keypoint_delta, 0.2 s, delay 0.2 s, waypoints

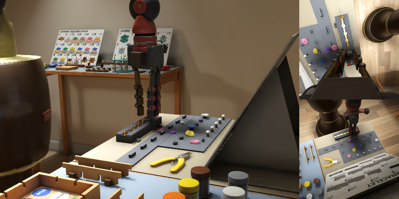R -14 230 960, -1 100 0, -83 0 56, 29. Camera 287, 0 21 98, 100 2 0

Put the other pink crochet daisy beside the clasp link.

R548490447497500490503500511
